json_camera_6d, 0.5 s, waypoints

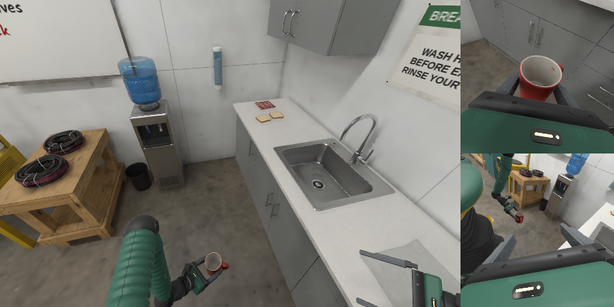R 373 344 506, -71 2 71, 33 -87 36, 110. L -77 529 864, 62 1 79, 69 47 -55, 77. Base. Head 9 40. Camera 1727, 0 -76 -65
{"right": {"position": [0.373, 0.344, 0.506], "rotation": [-0.625, -0.490, -0.608, 0.331, -0.871, 0.362], "gripper": 0.110}, "left": {"position": [-0.077, 0.529, 0.864], "rotation": [0.377, -0.882, -0.284, 0.689, 0.472, -0.550], "gripper": 0.077}, "base": [0.000, 0.000, 0.000], "head": [0.149, 0.701]}

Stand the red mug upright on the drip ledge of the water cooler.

{"right": {"position": [0.373, 0.344, 0.506], "rotation": [-0.625, -0.490, -0.608, 0.331, -0.871, 0.362], "gripper": 0.110}, "left": {"position": [-0.077, 0.529, 0.863], "rotation": [0.375, -0.882, -0.285, 0.689, 0.471, -0.551], "gripper": 0.060}, "base": [0.137, 0.038, 0.069], "head": [0.148, 0.701]}
